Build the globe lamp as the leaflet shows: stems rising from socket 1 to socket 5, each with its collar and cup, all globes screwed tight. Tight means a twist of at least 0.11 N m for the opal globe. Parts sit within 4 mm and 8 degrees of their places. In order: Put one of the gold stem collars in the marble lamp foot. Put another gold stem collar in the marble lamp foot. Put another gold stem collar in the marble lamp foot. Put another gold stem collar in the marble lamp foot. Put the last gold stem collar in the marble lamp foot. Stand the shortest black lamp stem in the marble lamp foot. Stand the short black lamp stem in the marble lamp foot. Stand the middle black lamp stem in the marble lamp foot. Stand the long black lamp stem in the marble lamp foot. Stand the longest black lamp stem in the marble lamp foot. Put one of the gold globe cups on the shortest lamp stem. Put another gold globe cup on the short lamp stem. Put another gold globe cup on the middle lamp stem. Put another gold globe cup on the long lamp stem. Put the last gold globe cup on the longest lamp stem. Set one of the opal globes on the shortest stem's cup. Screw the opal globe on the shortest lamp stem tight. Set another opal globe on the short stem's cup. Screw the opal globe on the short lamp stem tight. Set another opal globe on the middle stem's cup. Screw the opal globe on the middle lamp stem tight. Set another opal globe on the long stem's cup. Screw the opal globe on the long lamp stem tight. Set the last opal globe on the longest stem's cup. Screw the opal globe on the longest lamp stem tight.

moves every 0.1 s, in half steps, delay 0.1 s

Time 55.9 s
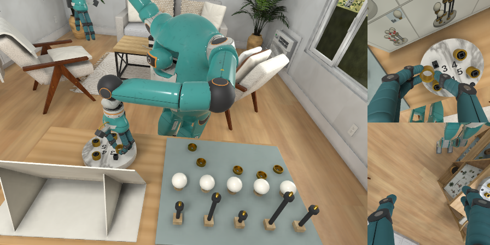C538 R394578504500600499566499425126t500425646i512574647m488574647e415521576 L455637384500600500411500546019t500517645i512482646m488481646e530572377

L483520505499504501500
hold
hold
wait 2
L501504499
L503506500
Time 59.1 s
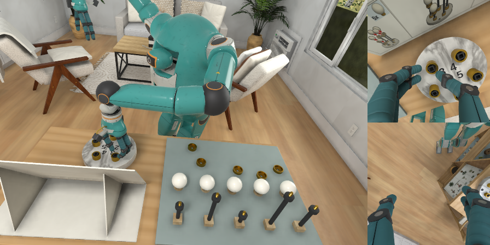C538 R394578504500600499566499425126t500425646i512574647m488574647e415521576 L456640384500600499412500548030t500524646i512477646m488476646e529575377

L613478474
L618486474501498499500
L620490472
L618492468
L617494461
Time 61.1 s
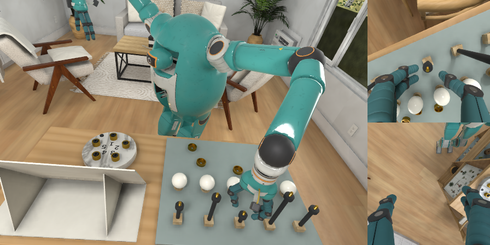C538 R394578503500600499566499425126t500425646i512574647m488574647e415521576 L558636332500600501410500544040t500529646i512472647m488472646e591551393

hold
L497518500499498501500
L496534498
L497536500
L499528499
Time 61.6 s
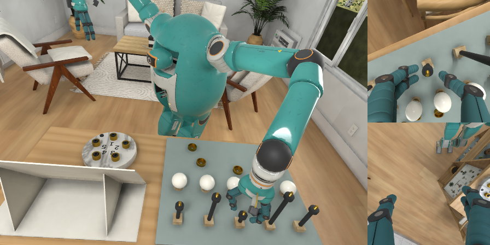C538 R394578504500600499566499425126t500425646i512574647m488574647e415521576 L558640332500600500410500543040t500529646i512472647m488472646e591552393

L500516500
hold
hold
L500500500t500496500i500504500m500504500
Lt500488500i500512500m500512500
Lt500488500
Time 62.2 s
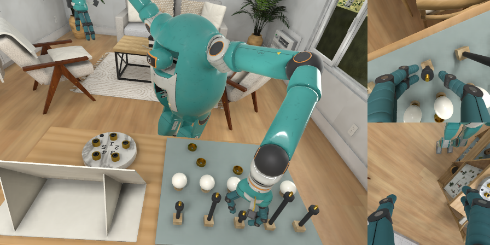C538 R394578504500600499566499425126t500425646i512574647m488574647e415521576 L557644332500600500410500543039t500528646i512472647m488473646e590554392

Lt500490500i500511500m500511500
Lt500495498i500503499m500503499
Lt500491496i500506497m500506497
Lt500485493i500510496m500510496
Lt500485494i500511496m500512496
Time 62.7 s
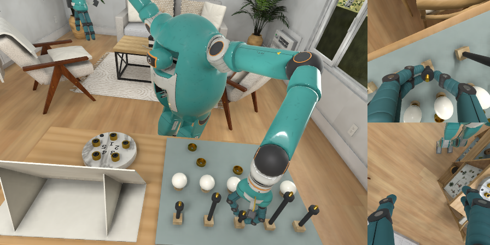C538 R394578504500600499566499425126t500425646i512574647m488574647e415521576 L557644332500600500410500543017t500517645i512483646m488483646e590554392

L500496500i500511496
L499474501
L496452501
L481446512
L462448527
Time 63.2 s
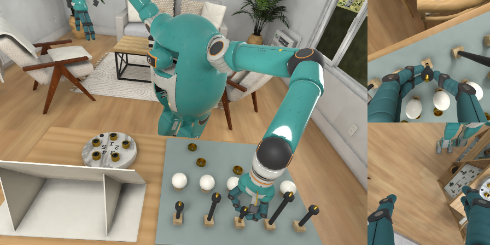C538 R394578504500600499566499425126t500425646i512574647m488574647e415521576 L557637333500600500410500543015t500516645i512483646m488483646e591552393

L438452545
L416458560
L405464565
L403468566
L403472566
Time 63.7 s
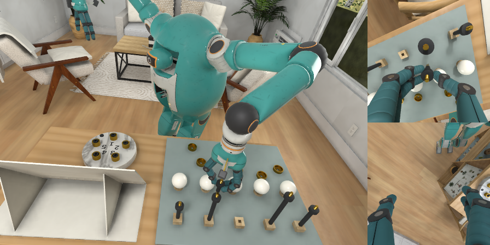C538 R394578504500600499566499425126t500425646i512574647m488574647e415521576 L536625347500600499410500543015t500516645i512483646m488483646e591548395

L403476566e470516474
L403478569e459516468
L400480569e447518464
L400486569501498499500e438524460
L400490569e428530458
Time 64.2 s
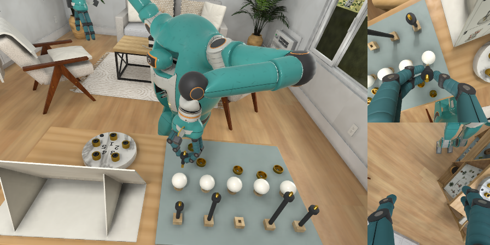C538 R394578504500600499566499425126t500425646i512574647m488574647e415521576 L509619366500600499410500543015t500516645i512483646m488484646e582552387

L400494569e419532461
L400500572e410526466
L399502571e400526473
L399506571e393526480
L402512568
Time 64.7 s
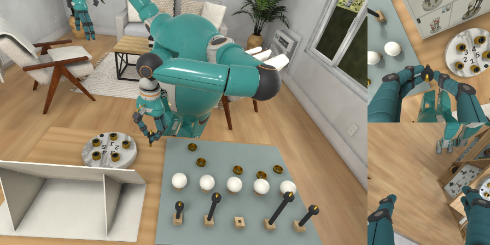C538 R394578504500600499566499425126t500425646i512574647m488574647e415521576 L484618383500600500410501543015t500516645i512483646m488484646e558560377

L400514569
L402516571
L403520569
L410526562
L419530557500498503500
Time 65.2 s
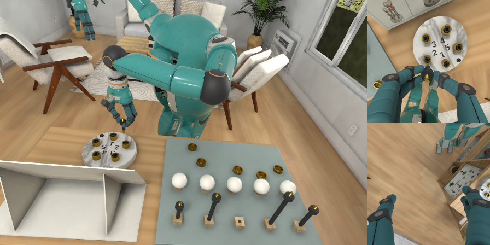C538 R394578504500600499566499425126t500425646i512574647m488574647e415521576 L454623404501600500410501543015t500516645i512483646m488484646e526567378

L442534541
L468532525
L487520510
hold
L500500500
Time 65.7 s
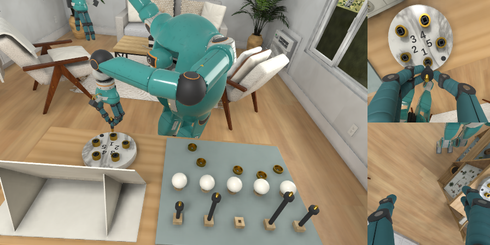C538 R394578504500600499566499425126t500425646i512574647m488574647e415521576 L442630412500600500409500542015t500516645i512483646m488484646e511572382

hold
L500500500
L500504500500502497500
L500508500499504496500
L499510501499504496500
L497510500
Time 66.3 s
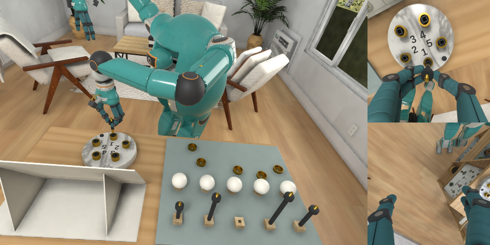C538 R394578504500600499566499425126t500425646i512574647m488574647e415521576 L442631412502600499410502543015t500516645i512483646m488484646e510573383

L499510499499502499500t500487495m500512495
L500510500
L500510500
L500510500
L500510500
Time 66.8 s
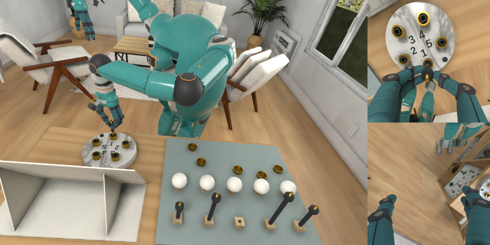C538 R394578504500600499566499425126t500425646i512574647m488574647e415521576 L442634412503600499410503544015t500516645i512484646m488484646e509574383

L501510501
L500510500
L500510500
L500510500
L500508500
